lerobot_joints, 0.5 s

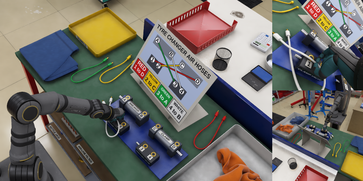R joints 129 -22 132 120 27 10 -5, 506 37 48, 0 0 -100, 99 -17 0, 0, tips 15 30 91, 16 45 92, 6 38 53. Torso joints 531. Base. Camera 36 -594 1315, 41 45 -80, 77 -63 4
{"j1.pos": 128.8, "j2.pos": -22.1, "j3.pos": 131.6, "j4.pos": 120.5, "j5.pos": 26.8, "j6.pos": 9.8, "j7.pos": -4.9, "grip.pos": 0, "thumb_x.pos": 14.8, "thumb_y.pos": 30.3, "thumb_z.pos": 91.2, "index_x.pos": 15.6, "index_y.pos": 44.7, "index_z.pos": 92.1, "middle_x.pos": 5.6, "middle_y.pos": 37.5, "middle_z.pos": 53.0, "t1.pos": 531.4, "forward.pos": 0.0, "left.pos": 0.0, "turn_left.pos": 0.0}

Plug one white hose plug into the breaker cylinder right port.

{"j1.pos": 128.8, "j2.pos": -22.1, "j3.pos": 131.6, "j4.pos": 120.5, "j5.pos": 26.8, "j6.pos": 9.8, "j7.pos": -4.9, "grip.pos": 14, "thumb_x.pos": 13.8, "thumb_y.pos": 21.3, "thumb_z.pos": 91.0, "index_x.pos": 13.7, "index_y.pos": 57.1, "index_z.pos": 91.9, "middle_x.pos": 5.6, "middle_y.pos": 37.5, "middle_z.pos": 60.4, "t1.pos": 531.4, "forward.pos": 0.0, "left.pos": 0.1, "turn_left.pos": 0.0}
